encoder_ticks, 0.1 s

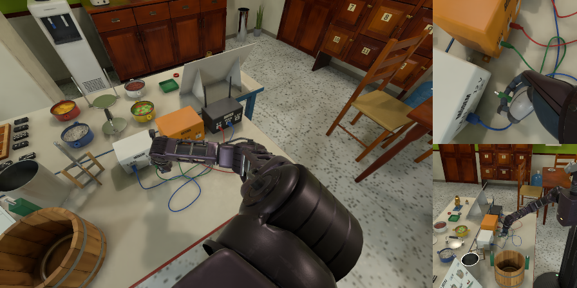R joints 27 39 -41 90 33 -71 159, 536 -226 63, 63 45 -64, -23 -67 -71, 0, tips 15 32 89, 15 51 91, 5 38 53, -9 35 47, -18 35 43. Torso joints 751. Base. Head -52 51. Camera 97 -63 687, 39 -50 -78, -79 -61 0
2357,2497,1582,3068,2428,1235,3858,0,15,32,89,15,51,91,5,38,53,-9,35,47,-18,35,43,751,0,0,2048,1453,2626

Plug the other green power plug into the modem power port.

2360,2494,1581,3058,2429,1241,3851,0,17,47,79,19,35,81,5,38,52,-9,35,47,-18,35,43,751,0,0,2048,1454,2626
